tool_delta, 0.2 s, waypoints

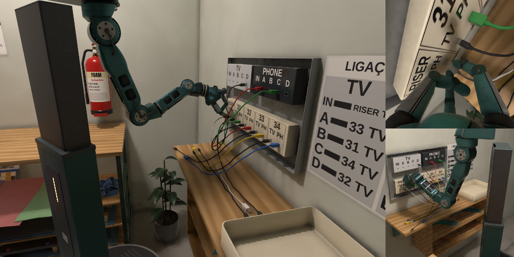R 175 268 1103, 64 77 5, -76 64 -15, 24, tips 0 29 106, 14 8 154, -13 8 154. Base. Camera 493, 0 30 95, 100 -1 0

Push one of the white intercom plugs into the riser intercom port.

R499496504500500500485t500500499i495497498m505497498
